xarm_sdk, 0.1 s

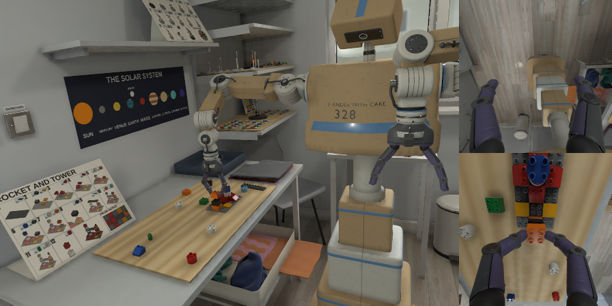R 189 -562 90, 0 0 -100, -1 100 0, 26, tips 0 -21 146, 0 22 146. L 391 120 280, 0 0 -100, 0 -100 0, 126, tips 0 75 146, 0 -74 147. Base. Camera 1194 103 591, -83 -48 -27, -47 88 -10
right.set_servo_cartesian([189.4, -562.4, 90.2, 179.8, -0.2, -179.5])
right.set_gripper_position(177)
right.move_thumb(0.0, -21.0, 145.7)
right.move_index(0.0, 21.8, 146.4)
left.set_servo_cartesian([390.8, 120.2, 279.9, -179.9, 0.1, 0.0])
left.set_gripper_position(850)
left.move_thumb(0.0, 74.6, 146.0)
left.move_index(0.0, -74.1, 146.5)
base.move(0.0, 0.0, 0.0)

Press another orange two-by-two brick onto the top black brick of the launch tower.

right.set_servo_cartesian([189.6, -562.3, 87.5, 180.3, 0.1, -179.5])
right.set_gripper_position(76)
right.move_thumb(0.0, -5.0, 139.7)
right.move_index(0.0, -2.2, 137.4)
left.set_servo_cartesian([390.7, 120.2, 280.0, -179.9, 0.2, 0.0])
